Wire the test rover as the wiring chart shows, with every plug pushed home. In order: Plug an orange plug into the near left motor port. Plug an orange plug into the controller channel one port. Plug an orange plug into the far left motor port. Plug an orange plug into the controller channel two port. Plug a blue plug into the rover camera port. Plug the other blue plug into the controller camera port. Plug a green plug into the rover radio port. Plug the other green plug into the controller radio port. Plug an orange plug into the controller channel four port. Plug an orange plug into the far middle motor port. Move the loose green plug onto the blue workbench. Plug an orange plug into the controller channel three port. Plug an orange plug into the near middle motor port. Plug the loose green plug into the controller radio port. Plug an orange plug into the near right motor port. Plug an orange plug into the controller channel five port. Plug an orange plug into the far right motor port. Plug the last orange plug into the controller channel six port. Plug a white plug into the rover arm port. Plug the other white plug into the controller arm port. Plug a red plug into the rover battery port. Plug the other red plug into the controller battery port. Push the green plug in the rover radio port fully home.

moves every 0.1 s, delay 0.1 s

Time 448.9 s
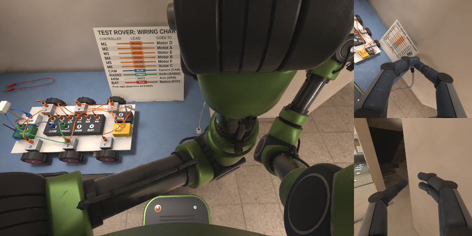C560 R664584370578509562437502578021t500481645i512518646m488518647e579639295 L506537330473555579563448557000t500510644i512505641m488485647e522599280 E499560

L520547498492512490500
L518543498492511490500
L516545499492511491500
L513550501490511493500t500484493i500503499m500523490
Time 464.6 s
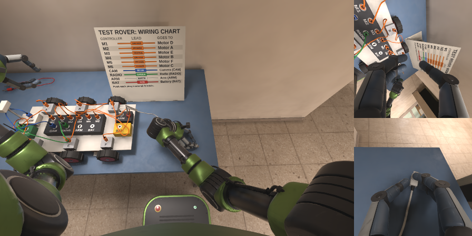C560 R520708332570564469485471405009t500485646i512507647m488516647e535652268 L373614359531580551524442577025t500521646i512480647m488479646e400639278 E499560

Rt500520490i500487492m500484493
R501499498t500522489i500485492m500481492
R501497498t500514493i500493497m500483493
R501494499t500509496i500498499m500483493
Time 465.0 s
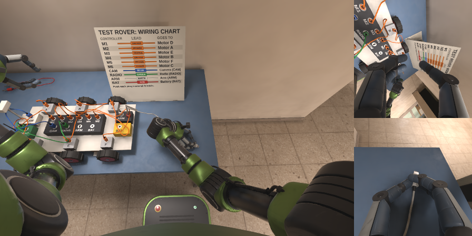C560 R520708332570564469485471405000t500491643i512498642m488517647e535652268 L373614359531580551524442577025t500521646i512480647m488479646e400639278 E499560

R501489499t500504499i500501501m500486495
R501483499
R501479499
R501477499t500507497
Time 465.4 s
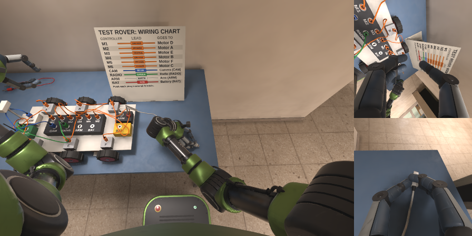C560 R520703332570564469485471405002t500489644i512500643m488516647e536652267 L373614359531580551524442577025t500521646i512480647m488479646e400639278 E499560

R501481499
R501488499
hold
hold
